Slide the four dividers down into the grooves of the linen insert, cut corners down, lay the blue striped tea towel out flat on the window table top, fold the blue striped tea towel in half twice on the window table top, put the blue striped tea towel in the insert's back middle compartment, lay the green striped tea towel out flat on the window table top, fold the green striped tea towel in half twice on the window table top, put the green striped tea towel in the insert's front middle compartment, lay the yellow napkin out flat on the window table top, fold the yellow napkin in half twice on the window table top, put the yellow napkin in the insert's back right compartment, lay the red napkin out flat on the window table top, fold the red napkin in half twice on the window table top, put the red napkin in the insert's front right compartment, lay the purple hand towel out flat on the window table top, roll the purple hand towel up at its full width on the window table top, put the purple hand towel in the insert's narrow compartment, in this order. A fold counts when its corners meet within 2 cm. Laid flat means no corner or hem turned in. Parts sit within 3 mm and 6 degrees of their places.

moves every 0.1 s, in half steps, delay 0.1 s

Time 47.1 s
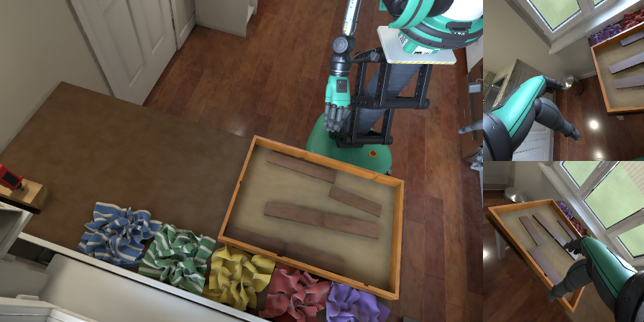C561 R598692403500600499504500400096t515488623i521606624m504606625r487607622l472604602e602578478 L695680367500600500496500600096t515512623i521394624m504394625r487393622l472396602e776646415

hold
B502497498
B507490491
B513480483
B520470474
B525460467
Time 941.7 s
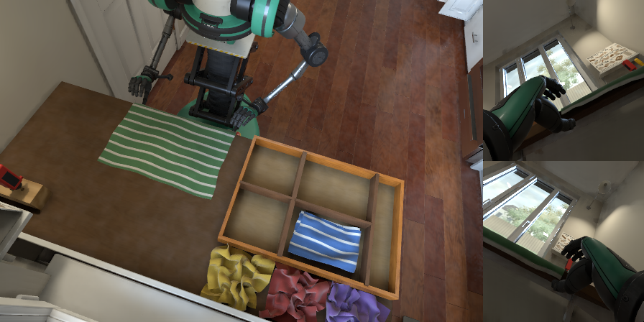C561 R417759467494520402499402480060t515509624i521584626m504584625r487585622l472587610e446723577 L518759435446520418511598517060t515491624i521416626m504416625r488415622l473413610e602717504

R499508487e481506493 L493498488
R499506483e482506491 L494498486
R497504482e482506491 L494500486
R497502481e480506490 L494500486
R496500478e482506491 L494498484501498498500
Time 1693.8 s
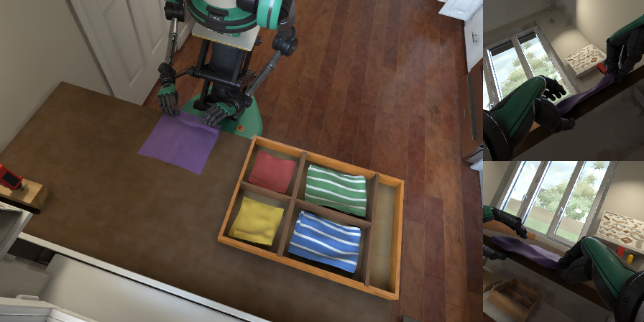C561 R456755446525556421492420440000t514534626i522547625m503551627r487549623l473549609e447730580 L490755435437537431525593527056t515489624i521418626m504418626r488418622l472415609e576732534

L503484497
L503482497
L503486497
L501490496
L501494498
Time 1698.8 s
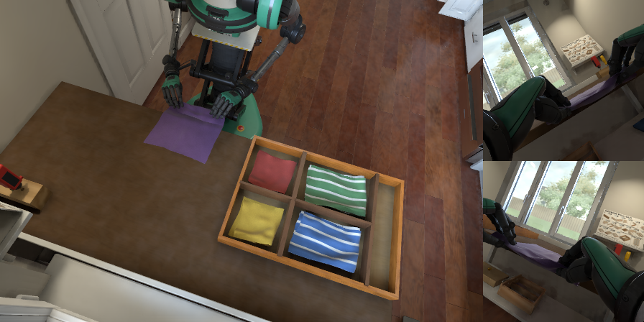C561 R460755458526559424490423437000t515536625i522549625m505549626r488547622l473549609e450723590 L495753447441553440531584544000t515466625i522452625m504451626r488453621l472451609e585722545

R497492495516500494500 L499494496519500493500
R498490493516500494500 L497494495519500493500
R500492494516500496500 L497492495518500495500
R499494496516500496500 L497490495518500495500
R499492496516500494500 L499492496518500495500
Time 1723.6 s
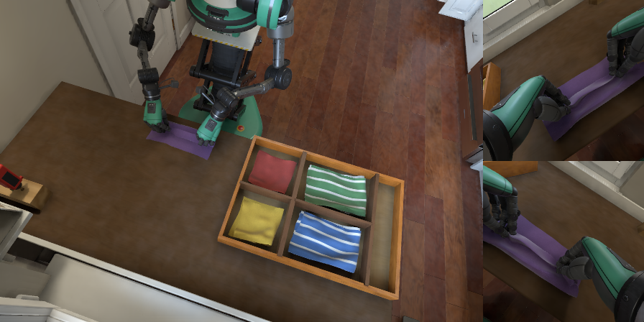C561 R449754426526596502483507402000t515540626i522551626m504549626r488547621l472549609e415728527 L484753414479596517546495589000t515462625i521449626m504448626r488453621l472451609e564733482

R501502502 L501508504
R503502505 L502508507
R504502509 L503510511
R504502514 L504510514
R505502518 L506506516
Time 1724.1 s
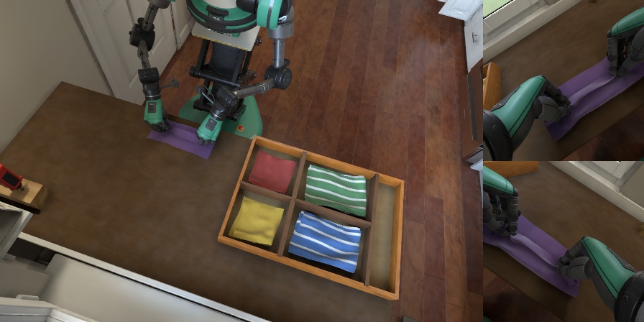C561 R450754426526596502484507402000t515540626i522551626m504549626r488547621l472549609e415728528 L484753415480597517546494589000t515463625i521449626m504448626r488453621l472451609e565734483

R505502518 L505504518
R505502518 L505504518
R505502520 L507502519
R507502521 L507502519
R507502521 L507502519
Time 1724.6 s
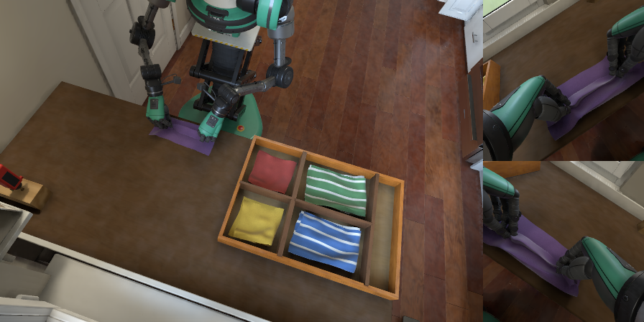C561 R451754431526596502483507402000t515540626i522551626m504549626r488546621l472549609e415729532 L486753420480596517546494589000t515463625i521449626m504449626r488453621l472451609e567734487

R507502519 L507502519
R505502518 L507502519
R505502518 L507502519
R505502518 L507502519
R506504516 L506502516
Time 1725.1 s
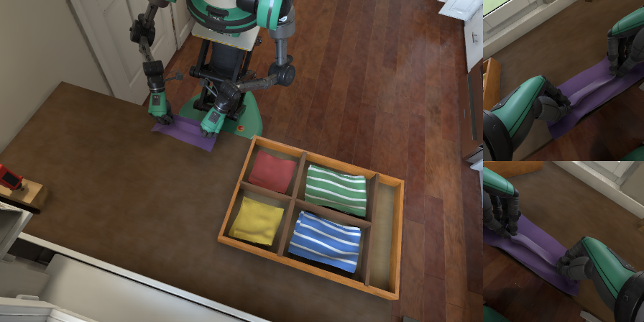C561 R453754436526596502483507402000t515540626i522551626m504549626r488546621l472549609e414729536 L487753424480596517546494589000t515463625i521449626m504449626r488453621l472451609e569735489

R504504514 L504502514
R504502509 L504502509
R504502507 L502502507
hold
hold
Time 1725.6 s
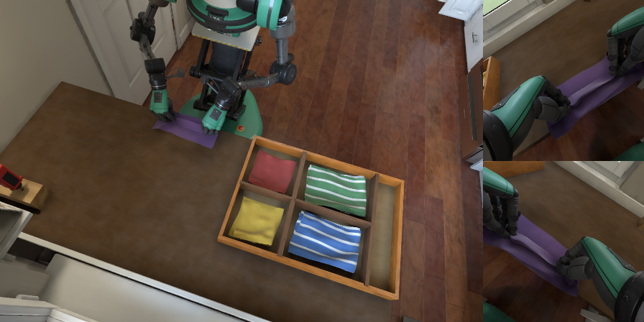C561 R454754439526596502483507402000t515540626i522551626m504549626r488546621l472549609e414730538 L488753427480596517546494589000t515463625i521449626m504449626r488453621l472451609e571735492

hold
R500498500t501516495i498491497m501496498r499502501l500501500 L500496500t501486495i499507497m500504498r499498501l500499500
R500494500t500506498i499501500m500503499r499507501l499506500 L500492500t501493497i500499500m500498499r499493501l499494501
R500490500t500496499i499507500m500509499r500510500l499512501 L500490500t500502499i500493500m500492500r500486501l499490501
R500490500t500492499i499510500m500512499r500513500l501509500 L499490498t500504499i500489500m500490500r500491500l500488500
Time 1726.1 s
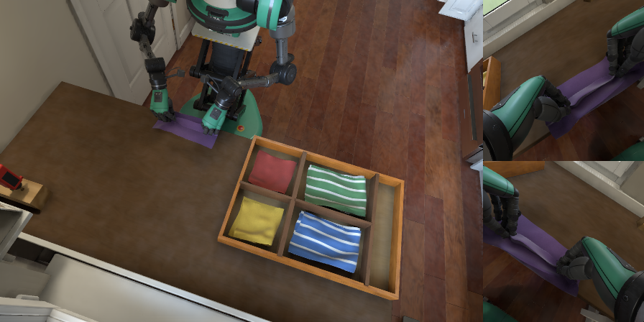C561 R454754439526596503483507402000t515539626i522552626m504551626r487550622l472553609e414730538 L488752427480596517546494589000t515463625i521449626m504448625r487449622l472447610e571735491

R500492500t500491499i500512500m500510500r500510500l501506500 L499492498t500506500i500491499m500492501r500492499l500491500
Rt500495499i500506499m500505500l501504499 Lm500496500l501495499
Ri500501499m500501500 Lm500499500
Rl500502500 Ll500499500
hold
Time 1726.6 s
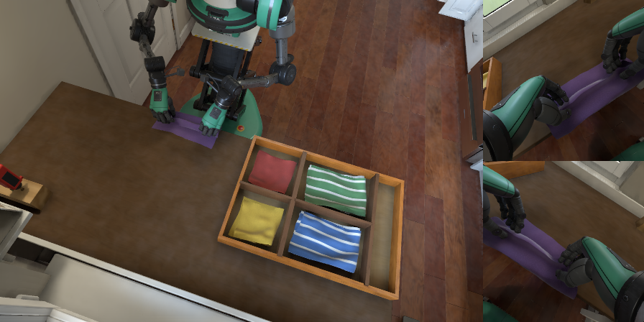C561 R454752439527596503483507402014t515532624i521562625m504562625r487562622l473564609e414729537 L488751427480596517546494589014t515468624i521438625m504438625r487438621l473436609e570735491

R500498500498500499500 L500498500499500502500
R501492502492500498500 L501492502496500507500
R500484506487500494500 L504486507492500512500
R500478508483500493500 L504482509491500516500
R498476506481500493500 L504480509491500516500
R498476506481500493500 L502482507491500516500
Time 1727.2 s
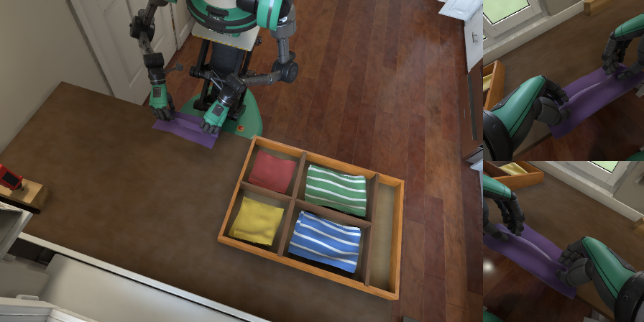C561 R454749440530595493484498401014t515532624i521562625m504561625r487562622l473564609e413729542 L488748428471595513546502589015t515468624i521438625m504438625r487438621l472436609e573735494

R498478506484502491500 L502484507491500516500
R499486504489500495500 L503488503
hold
R500500500 L500500500
hold
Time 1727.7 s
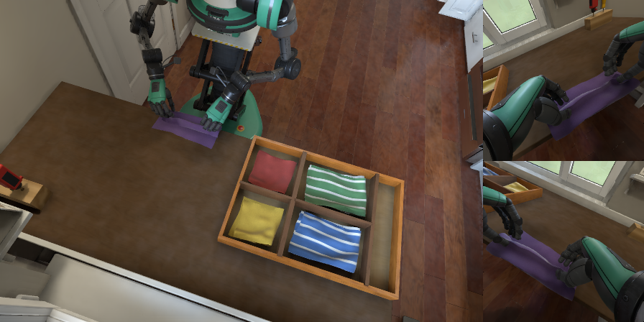C561 R454745440534593484483489402014t515532624i521562625m504561625r487562622l473564609e412729548 L489745429463593508546511588015t515468624i521438625m504438625r487438621l472436609e577735499

hold
hold
R501500502496500501500t500493500i500506500m500507500r500506500l500507500 L501500502495500503500t500505500i500495500m500494500r500494500l500495500
R503500505491500502500t500488500i500512500m500512500r500512500l500513500 L501498504491500504500t500511500i500489500m500489500r501490500l500490500
R504500509486502504500t500484500i500516500m500514500r501511500l499516500e499496527 L502498509486500504500t500515500i500485500m500487500r501489501l500487500
R504498514484502506500t500485500i500514500m500514500r500514500l500512500e498496535 L502496513484500506500t500516500i500485500m500486500r500488501l501487500
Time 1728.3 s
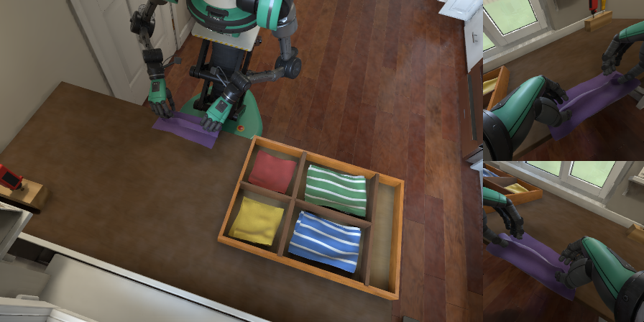C561 R454745440534592481483486402027t515526624i521568625m504568625r487568622l473571609e413729550 L489745429462592505545514588025t515473625i521433625m504433625r487432621l472431609e578735501

R506498516479500507500i500509500r500510500l500507500e504496543 L502496515479500507500m500490500r500489500
R508498517477500506500l500504500 L501498517477500508500m500494500l500494500
R508500517475500507500 L501500517474500509500
R508502517475500507500 L503502518474500509500
R508508517475500507500 L503506518475500507500
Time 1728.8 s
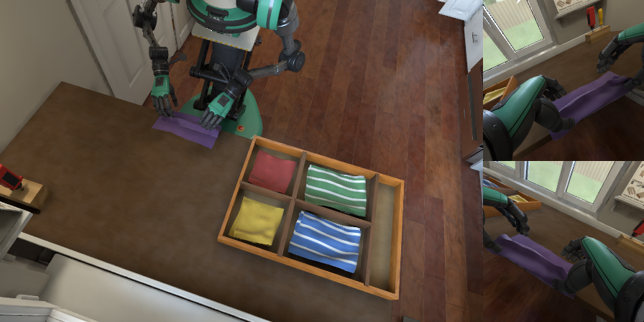C561 R455745443528589464484468407056t515511624i521582625m504582625r487582622l472584609e414728561 L489744432456589488544533584055t515489625i521418625m504418625r488418622l473416610e583734512

R506512516474500509500 L504510516475500507500
R506512516474500509500 L506512516475500507500
R506512516475500507500 L506512516476500510500
R506512516475500507500 L505512518476500510500
R506512516477500508500 L505512518475500507500
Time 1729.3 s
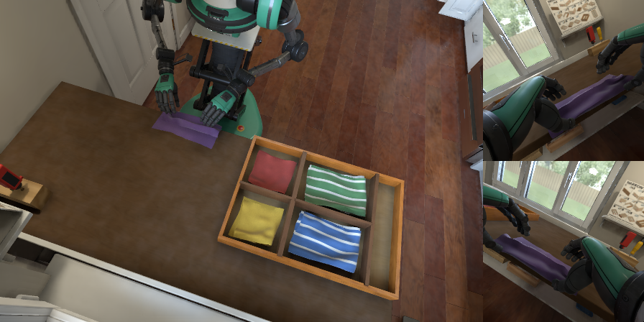C561 R457747447521580443488445418056t515511624i521582625m504582625r488582622l472585609e425727577 L490746436449580468540555573056t515489625i521418625m504418625r488418621l473416610e587729528

R506512516477500508500 L506514516475500507500
R504514516474500509500 L504514516475500507500
R504516514474500509500 L504514514474500509500
R505516512475500507500 L503516511474500509500
R504518509475500507500 L502518507477500508500
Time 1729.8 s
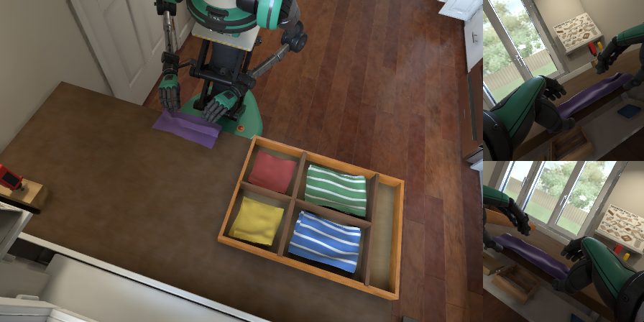C561 R458749450516568429493429430056t515511624i521582625m504582625r488582622l472585609e437726584 L491749440444568452536572559056t515489625i521418625m504418625r488418621l473416610e586727537

R502520507475500507500 L501518504477500508500
R500520506475502507500 L501518504475500507500
R503518505475502507500 L502520507475500507500
R503518505475500507500 L502518507474500509500
R501518502477500508500 L503518505476500510500
